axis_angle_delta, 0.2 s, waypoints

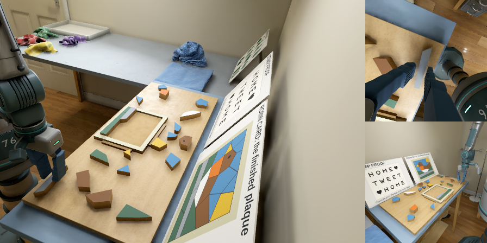R 386 -16 50, 0 0 -100, -95 -31 0, 25. Camera 887 -199 554, -41 71 -58, 83 55 9

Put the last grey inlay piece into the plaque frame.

position: 0.1 0.1 -0.5; rotation: 0.28 -0.87 0.40 0.1
